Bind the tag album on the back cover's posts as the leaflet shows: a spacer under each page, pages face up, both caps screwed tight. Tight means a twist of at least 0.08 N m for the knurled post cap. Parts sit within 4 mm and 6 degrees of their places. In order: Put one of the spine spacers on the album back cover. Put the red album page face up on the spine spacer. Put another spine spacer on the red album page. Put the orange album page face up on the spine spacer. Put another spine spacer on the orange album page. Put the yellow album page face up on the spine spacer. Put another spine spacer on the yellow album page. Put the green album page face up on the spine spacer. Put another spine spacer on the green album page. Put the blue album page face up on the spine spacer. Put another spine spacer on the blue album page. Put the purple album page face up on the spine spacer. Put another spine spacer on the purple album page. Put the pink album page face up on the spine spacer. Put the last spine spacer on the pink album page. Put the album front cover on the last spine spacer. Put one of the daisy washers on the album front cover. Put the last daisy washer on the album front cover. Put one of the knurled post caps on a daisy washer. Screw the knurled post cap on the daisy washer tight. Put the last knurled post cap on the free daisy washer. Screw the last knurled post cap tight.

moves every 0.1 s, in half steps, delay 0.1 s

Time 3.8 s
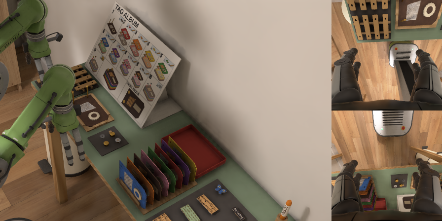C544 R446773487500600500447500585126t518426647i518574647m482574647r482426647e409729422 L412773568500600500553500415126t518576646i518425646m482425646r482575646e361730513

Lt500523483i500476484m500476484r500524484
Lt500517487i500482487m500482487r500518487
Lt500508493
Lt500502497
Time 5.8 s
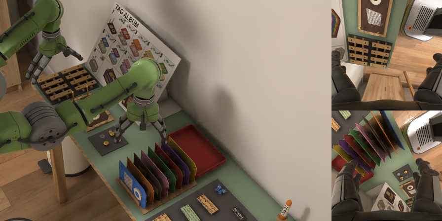C544 R511767492498600500403498475126t518426647i518574647m482574647r482426647e445714450 L425775573500600500418500443126t518600627i518399629m482399629r482601629e370733522

R588498487501440497500 L520504502500576500500
R571500486501448496500 L518504503500576500500
R551502488501462496500 L515502501500576500500
R531500492501476497500 L515502501499576498500
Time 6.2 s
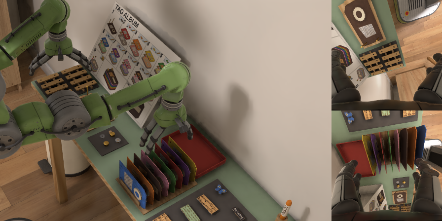C544 R526768489499600500417499444126t518426647i518574647m482574647r482426647e458709453 L430776573499600500400499499126t518600627i518399629m482399629r482601629e374735524

R513500496501488497500 L515504501499574498500
R504498499 L515506501500574500500
L515506500502574499500
L513504500502572499500
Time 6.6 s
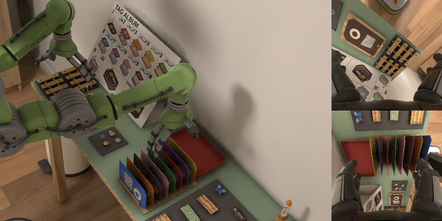C544 R527768489500600500419500441126t518426647i518574647m482574647r482426647e459708453 L433777574500600500415500553126t518600627i518399629m482399629r482601629e376737526

L511504501500562500500
L510504499500550500500
L506502498499536498500
L502500499499522498500
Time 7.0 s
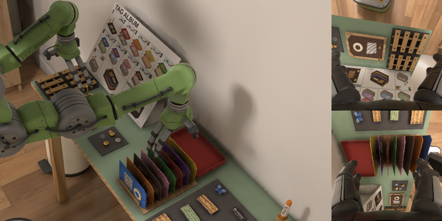C544 R527768489500600500419500441126t518426647i518574647m482574647r482426647e459708453 L435778574500600500437500577126t518600627i518399629m482399629r482601629e378738527

L500500500500512500500
L499500498
hold
hold
